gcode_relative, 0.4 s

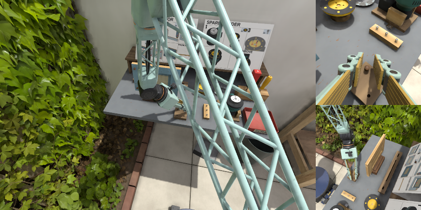R 691 187 869, 40 -58 -71, -82 -57 0, 27. Camera 56 226 1582, 64 14 -75, 21 -98 0

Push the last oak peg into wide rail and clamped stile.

G91 G1 X-0.2 Y0.6 Z-8.6 A0.4 B-0.3 C-0.1 S0.0
